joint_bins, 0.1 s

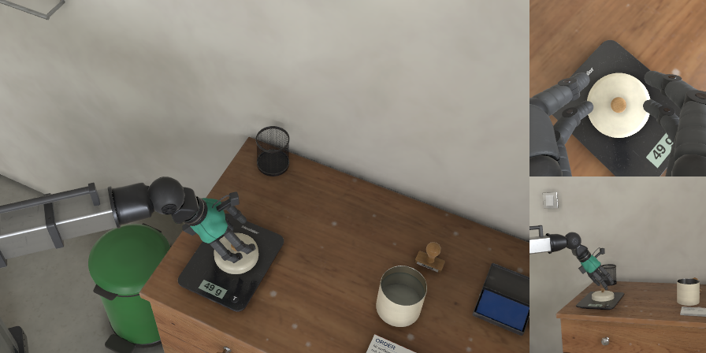R joints -88 90 90 0 -56 90, 80 799 88, 2 56 -83, 100 -4 0, 59, tips 18 -38 146, 18 37 147, -18 38 146, -18 -38 147. Torso joints 761. Camera 968 603 1438, -60 17 -78, 30 95 -2

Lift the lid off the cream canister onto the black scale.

128 127 127 128 129 128 120 128 128 128 128 128 128 128 128 128 128 128 128 136
